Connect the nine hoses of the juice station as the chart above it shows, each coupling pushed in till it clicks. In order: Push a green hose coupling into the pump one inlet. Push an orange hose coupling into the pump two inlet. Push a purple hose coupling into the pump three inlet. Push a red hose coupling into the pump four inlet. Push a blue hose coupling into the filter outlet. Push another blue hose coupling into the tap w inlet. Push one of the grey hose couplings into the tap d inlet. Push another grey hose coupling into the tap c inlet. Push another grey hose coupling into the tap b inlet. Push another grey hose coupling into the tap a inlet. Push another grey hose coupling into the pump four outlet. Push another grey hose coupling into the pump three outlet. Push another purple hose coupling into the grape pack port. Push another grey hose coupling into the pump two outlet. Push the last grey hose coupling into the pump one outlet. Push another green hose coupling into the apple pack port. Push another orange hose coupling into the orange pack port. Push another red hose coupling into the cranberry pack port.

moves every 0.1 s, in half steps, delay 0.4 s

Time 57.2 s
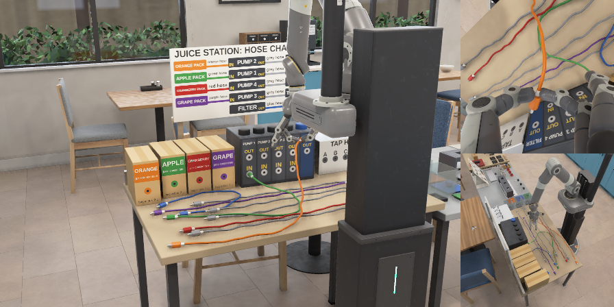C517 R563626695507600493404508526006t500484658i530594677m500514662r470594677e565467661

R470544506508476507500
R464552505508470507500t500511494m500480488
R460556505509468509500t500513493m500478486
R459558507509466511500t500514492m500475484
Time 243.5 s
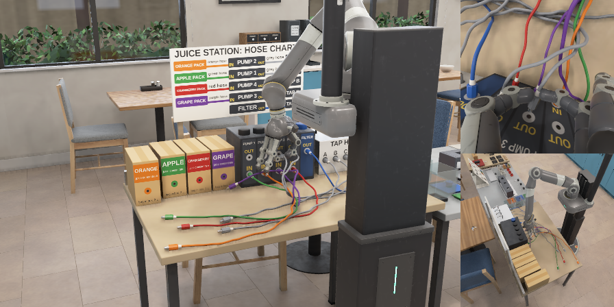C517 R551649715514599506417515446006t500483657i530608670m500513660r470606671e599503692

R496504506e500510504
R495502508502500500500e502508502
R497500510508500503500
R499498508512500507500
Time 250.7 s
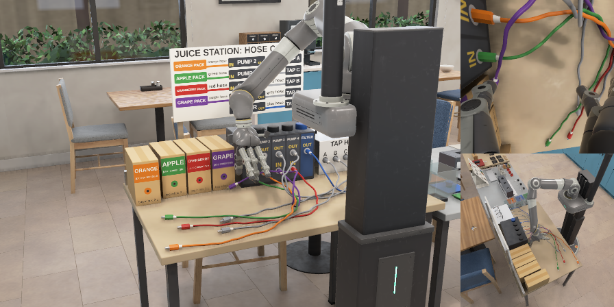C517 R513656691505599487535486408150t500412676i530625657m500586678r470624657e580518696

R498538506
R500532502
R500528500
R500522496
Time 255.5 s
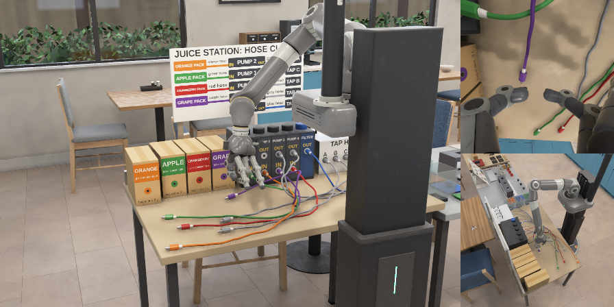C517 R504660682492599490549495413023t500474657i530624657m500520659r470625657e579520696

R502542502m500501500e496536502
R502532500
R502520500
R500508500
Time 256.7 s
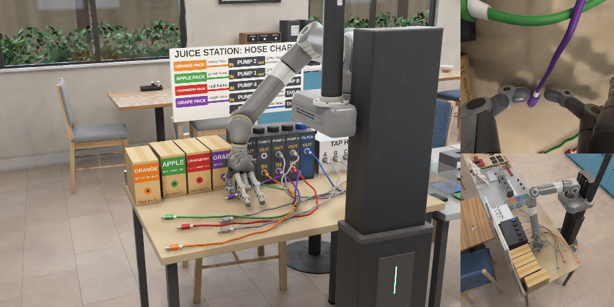C517 R503677688492599490554495416021t500477658i530624657m500521660r470623658e575536697

Rt500500499m500498499
Rt500504496i500495504m500491494r500498501
Rt500508495i500493506m500485491r500494505
Rt500510495i500492506m500483491r500491507
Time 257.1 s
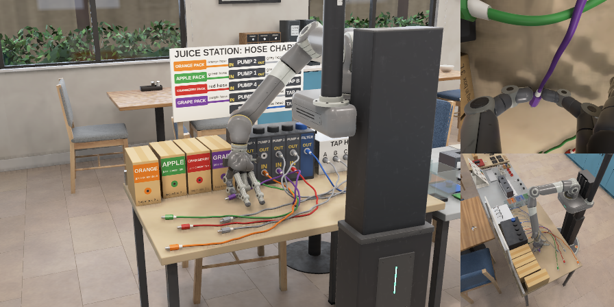C517 R503677688492599490554496416011t500481658i530624657m500516661r470623658e575536697

Ri500492506m500484491r500493505
Rt500510495i500492506m500484491r500495503
Rt500511495i500492505m500483491r500499501
Ri500492505m500482490
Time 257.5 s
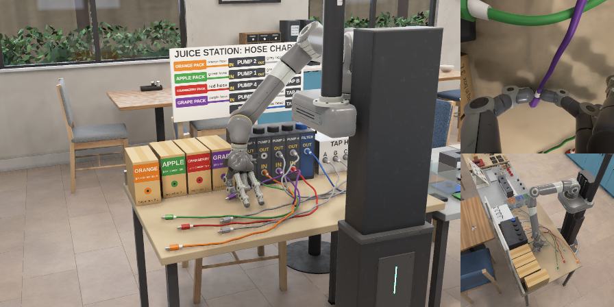C517 R503677688492599490554496416008t500482657i530619661m500513659r470616664e575536697

Rt500512494i500492505m500481489r500503498
R500494500i500492505m500480488
R500488502t500512493i500492505
R500478502500502502500t500513493i500492504m500479488r500501499
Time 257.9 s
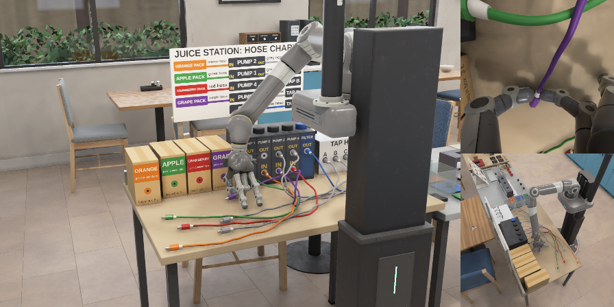C517 R503677688492599490554495416007t500483657i530609669m500513659r470607671e575536697

R500468500500504502500i500493503m500479487
R500460500500510502500m500478487
R500460500500516502500t500514492i500497502m500477486
R498464502500522504500t500515492i500498501m500476485
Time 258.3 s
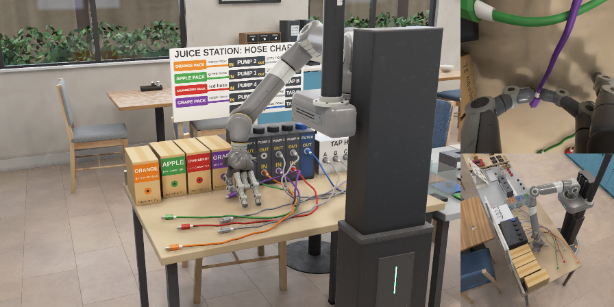C517 R503675688492599490554495416007t500483657i530601673m500513659r470606672e575535697

R496470502500528504500t500516491m500474483
R498478502502532502500t500517490m500473482e510480499
R500484502502534502500e508484499
R500488502502534502500e504486498
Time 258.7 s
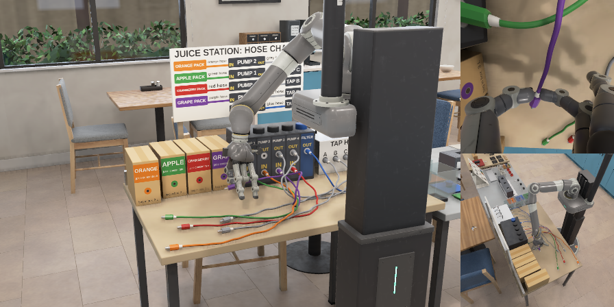C517 R503667688489599491545497411006t500483657i530596676m500513660r470603673e578528697

R498490500504534502500
R498492500504536502500
R498496502504536502500
R498498502504536502500
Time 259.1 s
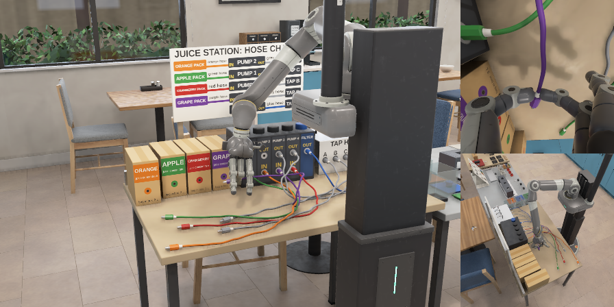C517 R502662689485599496519499402006t500484657i530594676m500513660r470603674e581522697

R500498502504536500500e498502500
R498498502504534500500
R498498500504534500500
R498498498504536500500
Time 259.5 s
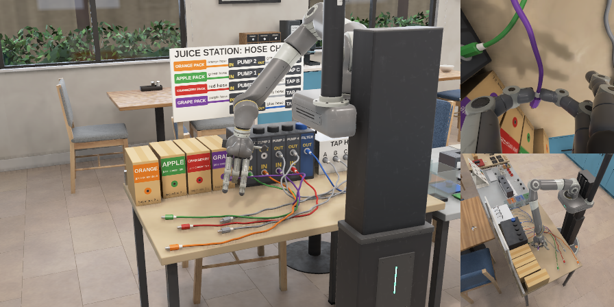C517 R502661690483599502494501400006t500484657i530594676m500513660r470603674e579520696

R498498500504536500500
R500498502504536500500
R498498502504536500500
R498500502504534500500e492516501
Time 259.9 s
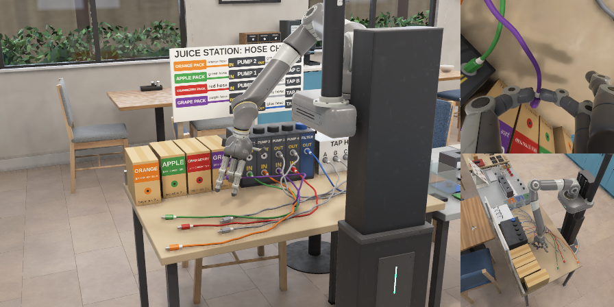C517 R502661690484598510468504405006t500484657i530594676m500513660r470603674e579520696

R498502502504534498500
R498506504504534498500
R496508504504534498500
R493512508502530498500
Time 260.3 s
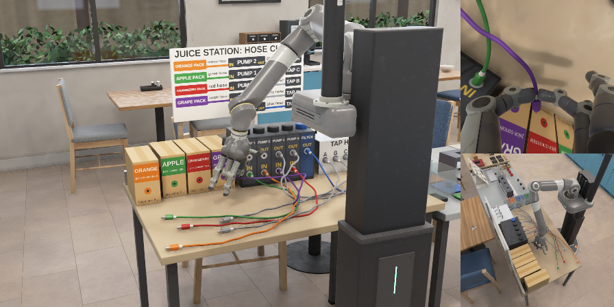C517 R501660691488598517440507420002t500485656i530594676m500510659r470603674e576523696

R493514514502524500500
R493516520504516500500
R492518524504510500500
R490518525
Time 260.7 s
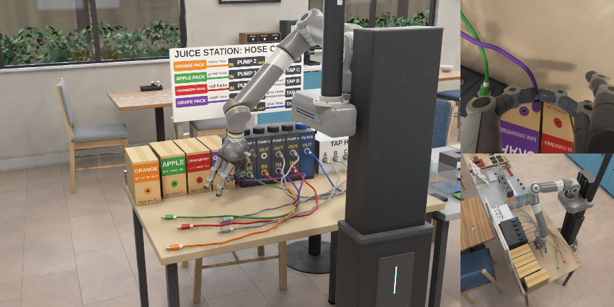C517 R500662692494597522422509438002t500485656i530594676m500510659r470603674e572526696

R492516524500502500500
R495510518e504516502
R495506510
hold
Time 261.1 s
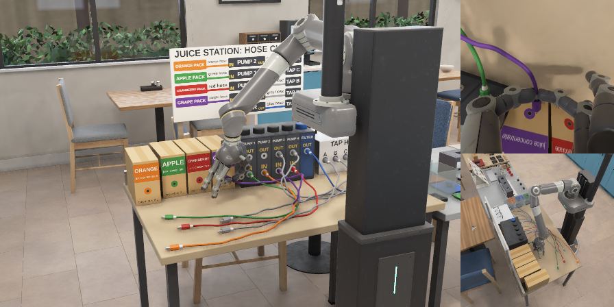C517 R499666696496597524417510445002t500485656i530594676m500510659r470603674e570529696

hold
R500500500
hold
hold
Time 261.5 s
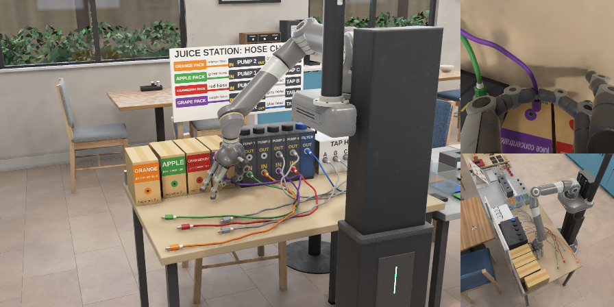C517 R497668700496597524417510445002t500485656i530594676m500510659r470603674e570532696

R500498502496508498500
R498496506490516493500
R495494510485520491500
R495494512483522491500
